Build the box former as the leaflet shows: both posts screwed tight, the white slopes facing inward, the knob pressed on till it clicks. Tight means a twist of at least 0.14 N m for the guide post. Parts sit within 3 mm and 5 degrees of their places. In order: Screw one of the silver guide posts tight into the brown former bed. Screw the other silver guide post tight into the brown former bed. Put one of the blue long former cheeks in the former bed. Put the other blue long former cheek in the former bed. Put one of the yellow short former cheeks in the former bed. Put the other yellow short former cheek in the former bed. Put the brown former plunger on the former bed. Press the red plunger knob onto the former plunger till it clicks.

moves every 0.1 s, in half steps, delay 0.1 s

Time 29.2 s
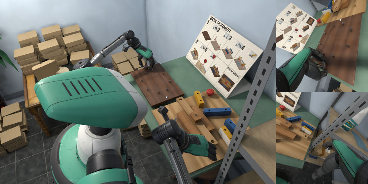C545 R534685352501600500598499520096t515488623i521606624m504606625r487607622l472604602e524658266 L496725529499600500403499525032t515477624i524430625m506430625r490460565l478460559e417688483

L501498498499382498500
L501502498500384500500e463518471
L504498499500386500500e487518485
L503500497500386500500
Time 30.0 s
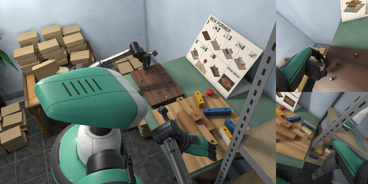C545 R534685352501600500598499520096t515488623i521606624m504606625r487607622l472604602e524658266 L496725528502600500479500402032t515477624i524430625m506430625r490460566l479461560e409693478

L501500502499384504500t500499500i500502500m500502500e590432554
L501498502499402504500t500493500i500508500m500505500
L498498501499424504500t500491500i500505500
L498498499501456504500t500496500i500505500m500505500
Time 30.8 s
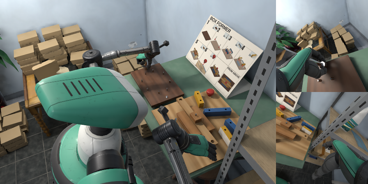C545 R534685352501600500598499520096t515488623i521606624m504606625r487607622l472604602e524659266 L496725529500600501561501420019t515470624i524437626m506434626r490460566l479460560e429678489

L499498498498510501500t502479492i499510496m500511495r500500497
L499498498498532501500t502481493i499509497r500500497l501500497
L499498498500560500500m499511496r500500497
L499498498499590498500t500482494r500500497l501499498e426548467
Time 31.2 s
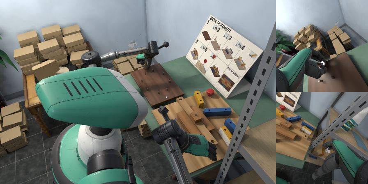C545 R534685352501600500598499520096t515488623i521606624m504606625r487607622l472604602e524659266 L496725528500600500549500413016t516468623i524438625m507435625r490460562l479460556e427680488

L499498498499610498500r500500497l500500498e415552455
L498498499500618500500t500479492i498511496m500512495l500500498e417548448
L498500499502618499500t501475490i498512496m500513494r500499497l500500498e430542449
L500498500499618498500t501473489i498513496m499514494l500499498e446530457
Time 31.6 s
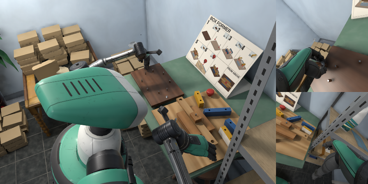C545 R534685352501600500598499520096t515488623i521606624m504606625r487607622l472604602e524659266 L496725528499600499476499403016t516468624i524439625m506436625r490460559l479460553e412690481

L498498501499618498500m499514494e467518472
L499498502499618498500r500499499l500499499
L499500502499618498500m500513495l500499499
L501500502499620496500t500475490i498511496m500512495r500499499
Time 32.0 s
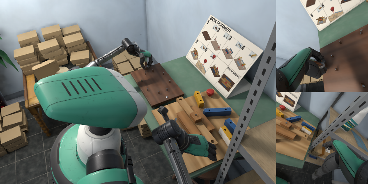C545 R534685352501600500598499520096t515488623i521606624m504606625r487607622l472604602e524658266 L496725528499600499418499442015t516468624i524439625m506436625r490459557l478459552e405694475

L501500502497620497500
L501500504498620499500t499477491i498509497m500510496r499499499
L503500503498618501500t499478492
L503500503498618501500t499479492i498508497m500509496
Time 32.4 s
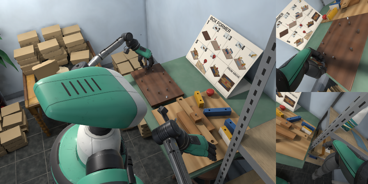C545 R534685352501600500598499520096t515488623i521606624m504606625r487607622l472604602e524658266 L496725528500600499402500520015t517468624i524439625m506437625r490458556l478458551e413691481

L503498503498608499500r500499500
L503498503498588499500t498479492
L502498501500558500500t499488496i499505498m500505498
L502498501501530502500t500499500i500501500m500501500r500501500
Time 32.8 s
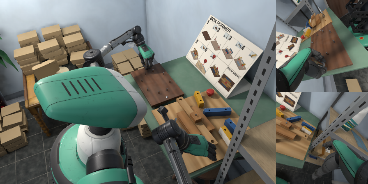C545 R534685352501600500598499520096t515488623i521606624m504606625r487607622l472604602e524658266 L496725529500600499445501584016t517468624i524439625m506436625r490457556l478458551e430678489

Lt500501500i500499500m500499500
Lt499502500i500499500
Lt499502500i500498500m500498500
Lt499502500i500498500m500497500
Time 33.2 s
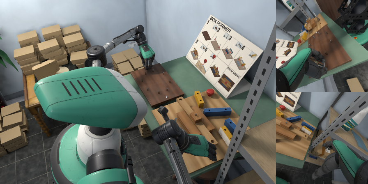C545 R534685352501600500598499520096t515488623i521606624m504606625r487607622l472604602e524658266 L496725529500600500452500588021t518471624i524437625m506435625r490458556l478458551e435674490

Lt498506500i499494500m500494500r500501502l500501501
L499500498t498505500i499494500m500496500r500501506l501502505
Lr500501506l500501504
Ll500501502
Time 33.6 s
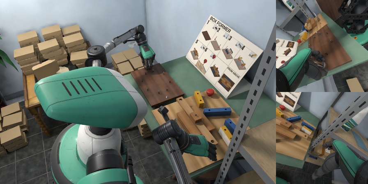C545 R534685352501600500598499520096t515488623i521606624m504606625r487607622l472604602e524658266 L497725529499600499452500588031t516476624i524431625m506430625r490459560l478460554e435674490

L500498500500490500500r500500502l501502503
L500498500500468500500r500500502
L498500499500438500500r500500502e437554482
L498500499500410500500r500500502l500500501e417570469
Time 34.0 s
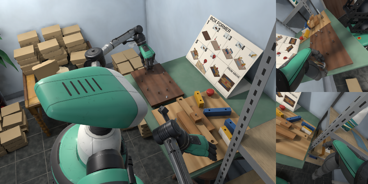C545 R534685352501600500598499520096t515488623i521606624m504606625r487607622l472604602e524658266 L497725529499600499440500580032t516477624i523430625m506430625r490459564l479462557e432676490

L496500501500390500500r500500502l500499501e407574456
L500498500501382498500e413566450
L499500498502382499500l500499501e421548447
L501498498500382500500l500500501e435528454
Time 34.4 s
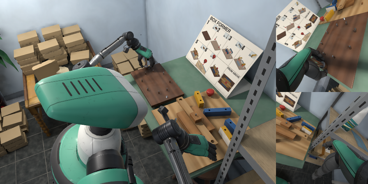C545 R534685352501600500598499520096t515488623i521606624m504606625r487607622l472604602e524658266 L496725529500600499402500517032t516477624i523430625m506430625r490459566l479461559e415690482

L501500498500382500500
L502500499502384499500
L501500498502386499500
L503500497500386500500
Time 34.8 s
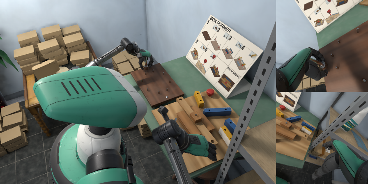C545 R534685352501600500598499520096t515488623i521606624m504606625r487607622l472604602e524658266 L496725529500600500419500441032t516477624i523430625m506430625r490459566l479461559e405694475

L504502499500384500500e531478531
L504502501500382500500e552466544
L502502499501380502500e573456552
L502498501499380502500e588444554
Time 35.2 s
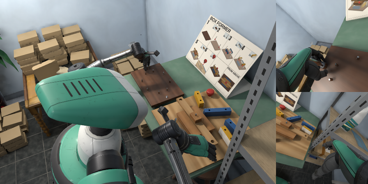C545 R534685352501600500598499520096t515488623i521606624m504606625r487607622l472604602e524659266 L497725528502600500487500401032t516477624i523430625m506430625r490459566l479461559e409691479

L498502501499388504500t499496500i500504500m500504500
L498500501499410504500t499491500i500509500m500510500
L498498501499438504500t500495499i500502499m500502499
L498498501499468504500t501485496i499506498m500506497r500500498l500499498
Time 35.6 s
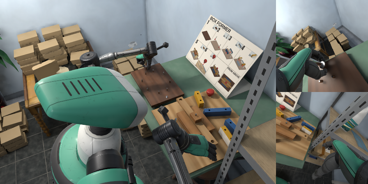C545 R534685352501600500598499520096t515488623i521606624m504606625r487607622l472604602e524658266 L497725529501600501553500415022t515472624i524435625m506435626r490459566l479461559e425681488

Lt503477492i499509497m499510495r500500497l501500497
Lt503474490i499512497m499513495l501500497
Lt503475490i499512497m499514495r500500497l501500497
L498500499500502500500t503474490m500515495r500500497
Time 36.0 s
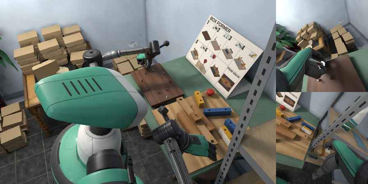C545 R534685352501600500598499520096t515488623i521606624m504606625r487607622l472604602e524658266 L497725529500600501560501420017t515468623i524438624m505435624r490459563l479461556e429678489

L498500499500518500500i498512496l500500498
L499500498498542501500r500500497l500500498
L499500498498574501500l500500498e439542476
L499500498499600498500e421552462
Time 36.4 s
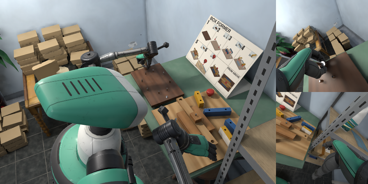C545 R534685352501600500598499520096t515488623i521606624m504606625r487607622l472604602e524658266 L496725528500600500550500413016t517468624i524438625m506436625r490460560l479461554e426680488

L498500499499614498500t500474489r500499498l500499499e412552452
L498500499500618500500e421546447
L498502501500620500500e437536451
L498502501499620498500m500513494r500499498l500499499e454524461
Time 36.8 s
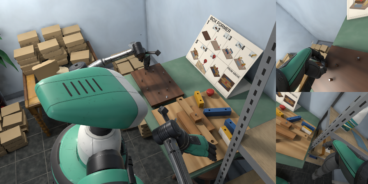C545 R534685352501600500598499520096t515488623i521606624m504606625r487607622l472604602e524659266 L496725528499600499469499405016t517468623i524438624m506436625r490459558l479460552e410690480

L498502501499616496500e473516478
L498502501499614496500t500476490i498511496l500499499
L501500502499616498500r499499499
L501500502499618498500
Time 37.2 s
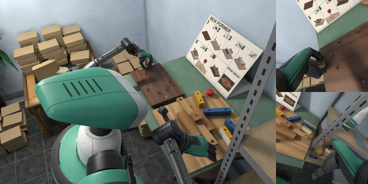C545 R534685352501600500598499520096t515488623i521606624m504606625r487607622l472604602e524659266 L496725528499600500410499457016t516468623i524438624m506436625r490458556l479459551e405693475

L501500502498618499500t500474489i498511496m499513495
L501500502498618499500
L502500501498620499500e583442552
L502500501498620499500e595422550
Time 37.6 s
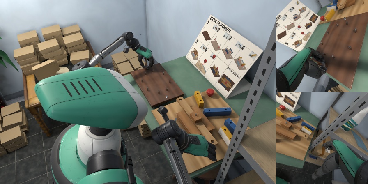C545 R534685352501600500598499520096t515488623i521606624m504606625r487607622l472604602e524659266 L496725528499600500407499536016t516468623i524438624m506436625r490457556l478459551e415690482

L502500501498604499500e592420539
L502498501500580500500t499476491i498510497m500511496e578432526
L502500501500548500500t499489497i499505499m500505498
Lt500501500i500500499m500500499
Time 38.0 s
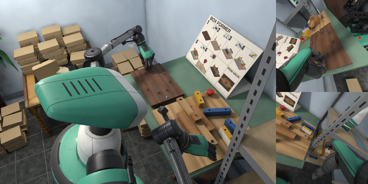C545 R534685352501600500598499520096t515488623i521606624m504606625r487607622l472604602e524658266 L496725529500600500448500585016t516468624i523438624m506436625r490457556l478459551e431676490

L502502499500506500500t500501500i500499500m500499500
L502502499t499501500i500499500m500498500
Lt499501499i500498500m500498500
Lt499503500i500496500m500496500
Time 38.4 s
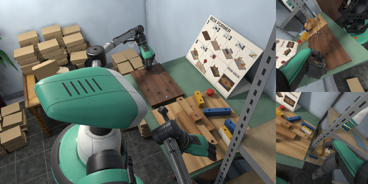C545 R534685352501600500598499520096t515488623i521606624m504606625r487607622l472604602e524658266 L496725529500600500452500588021t517471624i524436625m506435625r490457556l478459551e434674490

Lt499506500i500493500m500496500r500500503l500500503
Lt498506501i500495501r500501504l500501503
Lt499503501r500502507l501502506
Lr500501504l500501504
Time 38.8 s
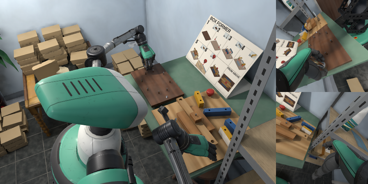C545 R534685352501600500598499520096t515488623i521606624m504606625r487607622l472604602e524658266 L497725529500600500452500588032t515477624i524430625m506431625r490458559l478459554e434674490

L500498500500482500500m501499501r500499503l500500503
L498498501500460500500r500500502l500500502
L498500499500430500500r500500502
L498502499500404500500
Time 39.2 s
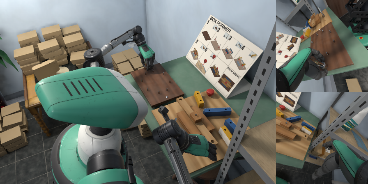C545 R534685352501600500598499520096t515488623i521606624m504606625r487607622l472604602e524658266 L497725529499600499437500578032t515477625i524430625m507429626r490459564l478460558e431677489

L499500498500386500500r500500501l500500501e408574453
L498498499500382500500r500501501e413556450
L499498498500382500500
L499500498500382500500r500501501l501501501
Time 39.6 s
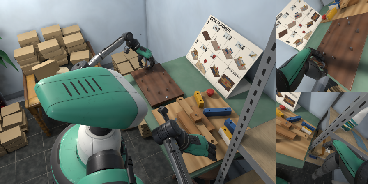C545 R534685352501600500598499520096t515488623i521606624m504606625r487607622l472604602e524658266 L496725529499600499401499512032t515477625i524430625m507429626r490459565l478460559e414690481

L501498498502382499500
L501500498502386499500
L502500499500386500500
L502502499500384500500
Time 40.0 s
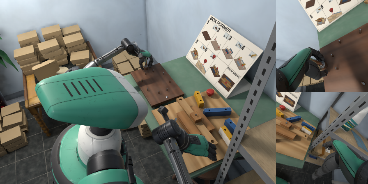C545 R534685352501600500598499520096t515488623i521606624m504606625r487607622l472604602e524659266 L496725528500600500417500444032t515477625i524430625m507429626r490460566l479461560e404694475

L502500501500382500500e538474533
L502502501501380502500e559462546
L502500501501380502500e577452553
L500502500501380502500t500498500m500501500e592446553
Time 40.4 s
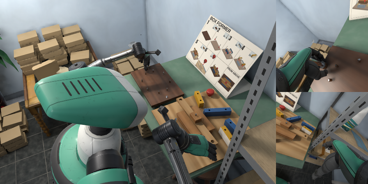C545 R534685352501600500598499520096t515488623i521606624m504606625r487607622l472604602e524658266 L496725528501600500493500400032t515477625i524430625m507429626r490460566l479461560e410689480

L500500500501394504500t500494500i500505500m500506500
L500500500499416504500t500494500
L498498501499448504500t500494500i500505500m500506500
L498498501499476502500t500495499i500505500m499501499
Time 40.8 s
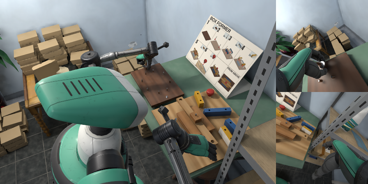C545 R534685352501600500598499520096t515488623i521606624m504606625r487607622l472604602e524658266 L497725529501600501556500417023t515472625i524434625m507433626r490460566l479461560e426680488

Lt500498499i500502500m499503499
Lt501488496i499505498m499508497r500500499l500499499
Lt502478492i498510496m500513495r500500497l500500497
L499500498500506500500l501500497
L499500498500526500500r500500497l501500497
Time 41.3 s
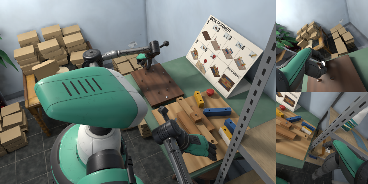C545 R534685352501600500598499520096t515488623i521606624m504606625r487607622l472604602e524658266 L497725529500600500561500421018t516468624i524437625m506435625r490460565l479461559e429678489

L499500498500552500500r500500497l501499497
L499500498500582500500t501478492i499510497m499513495e432544471
L499500498500604500500t501475490i499512496m499514494r500500497l500500498e416550459
L498498499500616500500t501472488i498513495m499516493r500499497l500500498e413548450
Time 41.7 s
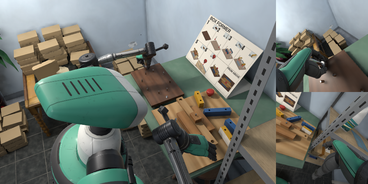C545 R534685352501600500598499520096t515488623i521606624m504606625r487607622l472604602e524658266 L497725528500600500532500405017t517468624i523437625m507435625r490460561l479460555e421683486

L498498499499618498500l500500498e423544449
L498498501499618498500r500499498l500499498e440532455
L498498501499618498500r500499498e460522468
L498498501499616498500e481512483
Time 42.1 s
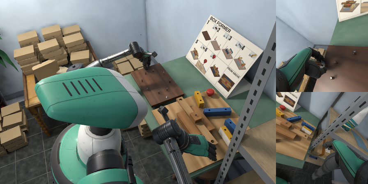C545 R534685352501600500598499520096t515488623i521606624m504606625r487607622l472604602e524659266 L496725528500600499463499407016t517467624i523438624m506436625r490459558l479460553e407692477

L498498501499614496500t500474489i498512496m499515494r500499499l500499499e502504499
L500498500499616496500
L501500502499618498500
L501500502498620499500t499474490i499512496m500514494r499499499
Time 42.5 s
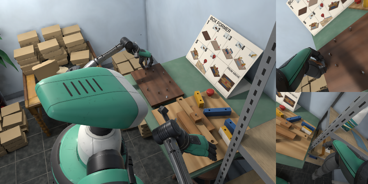C545 R534685352501600500598499520096t515488623i521606624m504606625r487607622l472604602e524658266 L496725528499600500404499472016t517467624i523438624m505436625r490458557l478459551e406693476

L501498502498620499500
L501500502498618499500
L502498501498614501500t498475490i499511496m500513494e596422548
L502498501498596501500t498476491i498510497m500512495e589418537
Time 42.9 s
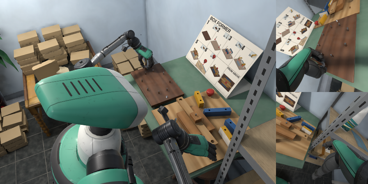C545 R534685352501600500598499520096t515488623i521606624m504606625r487607622l472604602e524658266 L496726529500600500414500551016t517468624i524438624m505437625r490458556l478458551e420687485

L502498501498572501500t497482494i499507498m500509497
L502498499498540501500t497494498i499503499m500502499
L499500498t497501500i500501500m500498500
L499500498500504500500t496501500i500500499m500497500
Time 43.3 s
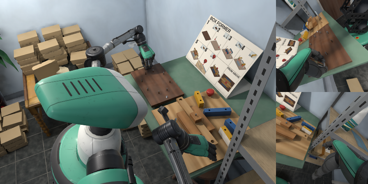C545 R534685352501600500598499520096t515488623i521606624m504606625r487607622l472604602e524658266 L496725529500600499450500587016t521468624i523437625m505438625r490458556l478458551e434674490

Lt496502500i500499500m500497501
Lt497502500i500498500m500497501
Lt497506500i500494500m500494500r500501501l500501501
Lt496507500i500494501m501495500r501503503l500501504
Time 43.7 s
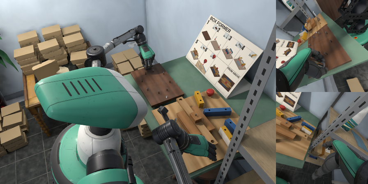C545 R534685352501600500598499520096t515488623i521606624m504606625r487607622l472604602e524658266 L496725528500600499452500588021t519471624i523436625m505435625r490458556l478458551e434674490

Lt496506500r500502506l500501503
Lt498502500i500499500m501499500l501501506
L498500501500496500500r500500503l501501504
L498500501500482500500t500499500r500500502l501501504
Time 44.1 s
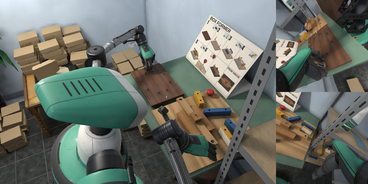C545 R534685352501600500598499520096t515488623i521606624m504606625r487607622l472604602e524658266 L497725528500600499452500588033t515478624i524430626m506430625r490460561l478460555e434674490

L500500500500466500500r500500502l500500502
L500500500500442500500r500500502
L500500500500424500500r500500502l500500501
L498500499500414500500r500500502e426558467
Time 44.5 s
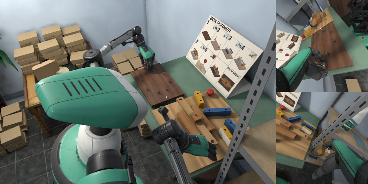C545 R534685352501600500598499520096t515488623i521606624m504606625r487607622l472604602e524658266 L497726529500600499439500579032t515477624i523430625m506430625r490460564l479461559e428679489

L498498499500416500500t500497500i500501500m500503500
L499498498500430500500t500492500i500507500m500508500
L500500500500448500500t500488500i500510500m500511500
L500500500500472500500i500510500m500505500
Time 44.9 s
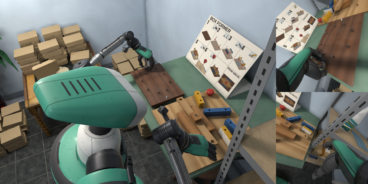C545 R534685352501600500598499520096t515488623i521606624m504606625r487607622l472604602e524658266 L496725529500600499404500528027t515474624i524432625m506433625r490460566l478461560e415690482

L500500500t500500499i500499500m500501499
Lt501489496i499503498m500506497r500500499l500500499
Lt503477491i498509496m500512494r500500497l501500497
Lt504469487i498514495m499516493
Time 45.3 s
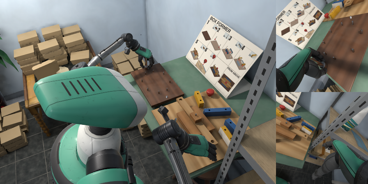C545 R534685352501600500598499520096t515488623i521606624m504606625r487607622l472604602e524658266 L496725529500600499401500516021t515471625i524436626m506436626r490460566l478461560e413691480

L500498500500510500500t504471488r500500497
L500498500500526500500r500500497l501500498
L500498500500546500500l501500498
L500500500500568500500t502471488r500500497l500500498
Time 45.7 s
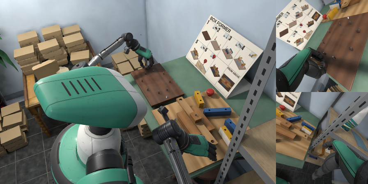C545 R534685352501600500598499520096t515488623i521606624m504606625r487607622l472604602e524658266 L496726529500600499403500523017t516469624i524437625m505438625r490460562l479461556e414690481

L500500500498582501500i498514495r500499497l500500498
L499498498498586501500t499472489i498515495m501512495l500500498
L499498498498578501500
L497498497498562501500t493473489r500499498l500499498
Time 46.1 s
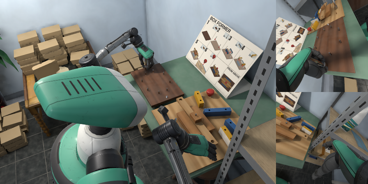C545 R534685352501600500598499520096t515488623i521606624m504606625r487607622l472604602e524658266 L497726529499600500427500568014t522468624i524437625m504441624r490460559l479461554e426682488

L497498497498542501500
Lt489474489m501509495
Lt488474489r500499499l500499499
hold
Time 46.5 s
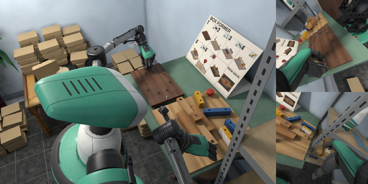C545 R534685352501600500598499520096t515488623i521606624m504606625r487607622l472604602e524658266 L497726529500600500451500587013t525467623i524436625m505442625r490459557l479460552e434674490

Lt486474488i497516494r499499499l500499499
L495498495t494480492i498512496m501507496
Lt496493498i499504499m500502499r500500501
Lt500501500i501500500m500499500r501500501l500501501
Lt500501500i500499500m500498500
Lt500502500i500498500m500497500
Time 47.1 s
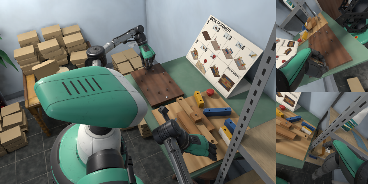C545 R534685352501600500598499520096t515488623i521606624m504606625r487607622l472604602e524658266 L497725529500600500451500587015t525468624i524435625m504442625r490458557l478459551e434674490

Li500497500m500497500
Lt498505500i500495500m500492500r500501501l501500501
Lt494507500i500494500m501489500r499500503l501502502
Lt493507501i499497500m502489500r499501504l501501505
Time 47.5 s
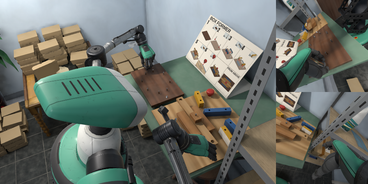C545 R534685352501600500598499520096t515488623i521606624m504606625r487607622l472604602e524658266 L497725529500600499451500587022t525471624i524432625m504436625r491458557l478460552e434674490

Lt493504500m502496500
Lt496502500r500503504l500500503
Lt497501500r500502503l500500502
L500498500r500501503l500500502
